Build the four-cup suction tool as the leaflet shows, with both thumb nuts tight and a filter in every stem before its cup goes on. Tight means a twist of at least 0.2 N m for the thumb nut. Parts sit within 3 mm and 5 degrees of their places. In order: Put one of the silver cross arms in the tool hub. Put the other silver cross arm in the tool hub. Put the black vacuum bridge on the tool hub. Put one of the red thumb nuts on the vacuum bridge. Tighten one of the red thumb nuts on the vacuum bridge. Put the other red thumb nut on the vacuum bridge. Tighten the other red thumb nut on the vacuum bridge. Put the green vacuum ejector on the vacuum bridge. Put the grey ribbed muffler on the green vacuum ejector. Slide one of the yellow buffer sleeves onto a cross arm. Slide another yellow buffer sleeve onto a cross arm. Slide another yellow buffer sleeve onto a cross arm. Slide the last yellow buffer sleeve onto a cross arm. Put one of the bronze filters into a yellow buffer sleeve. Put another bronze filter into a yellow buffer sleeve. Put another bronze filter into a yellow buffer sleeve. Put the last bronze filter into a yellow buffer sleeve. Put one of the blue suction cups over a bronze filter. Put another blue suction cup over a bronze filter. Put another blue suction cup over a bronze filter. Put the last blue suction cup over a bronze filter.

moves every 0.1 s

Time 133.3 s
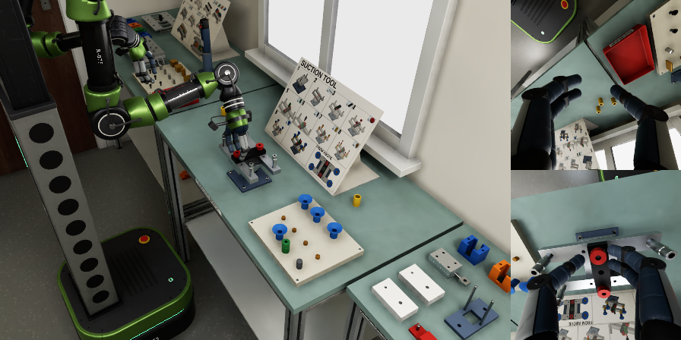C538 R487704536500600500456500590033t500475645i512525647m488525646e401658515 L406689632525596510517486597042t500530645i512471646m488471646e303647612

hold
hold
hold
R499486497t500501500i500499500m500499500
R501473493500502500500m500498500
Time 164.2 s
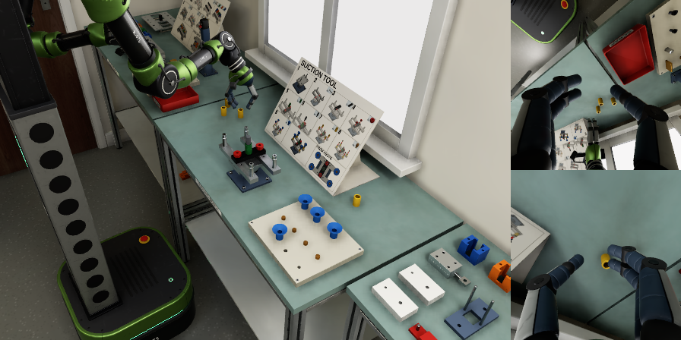C538 R487715624500600499403500526034t500474646i512525646m488525647e429650552 L406689632524596510517486597042t500530645i512471646m488471646e303647612

R492520545501491500500
R495512528
hold
hold
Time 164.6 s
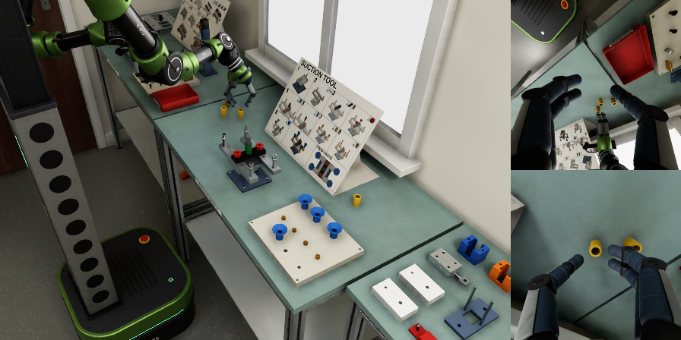C538 R486719634500600499402500520034t500474646i512525646m488525647e431645562 L406689632525596510517486597042t500530645i512471646m488471646e303647612

hold
hold
hold
hold
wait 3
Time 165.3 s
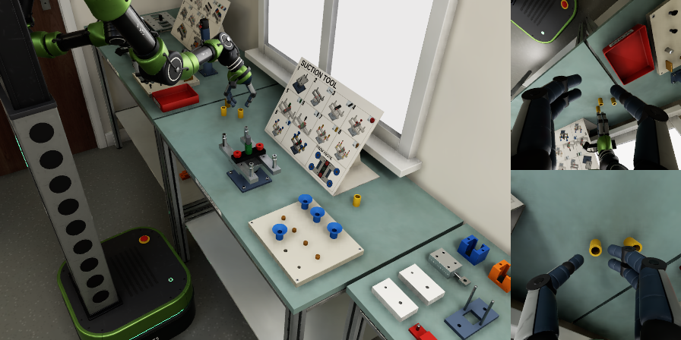C538 R486719634500600500402500520034t500474646i512525646m488525647e431645562 L406689632525596510517486597042t500530645i512471646m488471646e303647612

R501502498500500499500
R503504497
R503511497
R503516497
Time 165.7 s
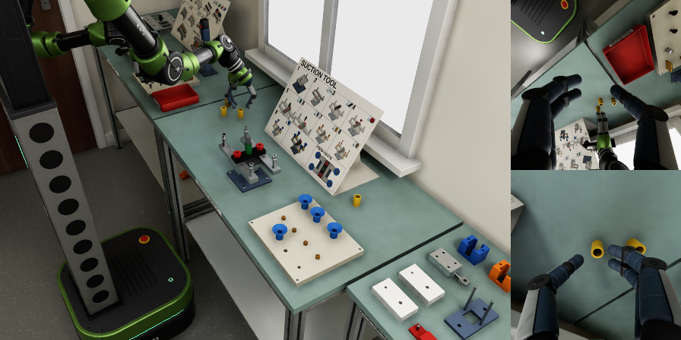C538 R487722634500600500402500520034t500474646i512525646m488525647e431645562 L406689632525596510517486597042t500530645i512471646m488471646e303647612

R501520498
R500520498
R499514499
R499508499
